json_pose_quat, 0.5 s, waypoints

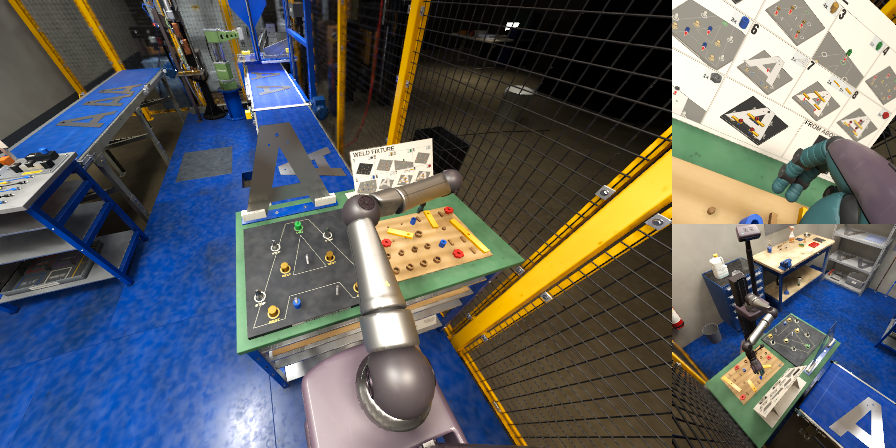R 596 -404 124, 0 1 -100, 97 -24 -1, 36, tips 15 21 124, 24 72 125, 6 73 125, -10 40 66, -22 39 59. Base. Camera 20 128 758, 66 -20 -72, -29 -96 0
{"arm": {"position": [0.596, -0.404, 0.124], "rotation": [0.006, -0.788, -0.616, -0.001], "gripper": 0.036, "thumb": [0.015, 0.021, 0.124], "index": [0.024, 0.072, 0.125], "middle": [0.006, 0.073, 0.125], "ring": [-0.010, 0.040, 0.066], "little": [-0.022, 0.039, 0.059]}, "base": [0.000, 0.000, 0.000]}

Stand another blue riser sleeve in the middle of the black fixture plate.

{"arm": {"position": [0.604, -0.419, 0.054], "rotation": [0.003, -0.803, -0.596, 0.000], "thumb": [0.015, 0.022, 0.124], "little": [-0.021, 0.039, 0.059]}}
